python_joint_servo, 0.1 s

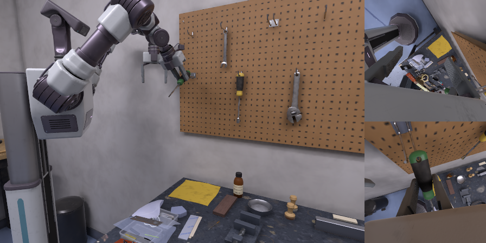R joints 137 15 -99 99 -64 12 -38, 555 40 540, 55 31 -78, 63 -77 13, 32. L joints 156 21 -126 96 -80 61 52, 431 165 542, -3 -4 -100, 99 -16 -3, 104. Torso joints 757. Camera 285 -972 521, 25 95 -17, 97 -25 -1
right.servo_j([2.395, 0.255, -1.723, 1.730, -1.117, 0.202, -0.668])
right.gripper.move(0.032)
left.servo_j([2.717, 0.362, -2.195, 1.681, -1.394, 1.057, 0.909])
left.gripper.move(0.104)
torso.move(0.757)

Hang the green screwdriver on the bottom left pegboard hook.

right.servo_j([2.397, 0.253, -1.723, 1.728, -1.119, 0.205, -0.669])
right.gripper.move(0.000)
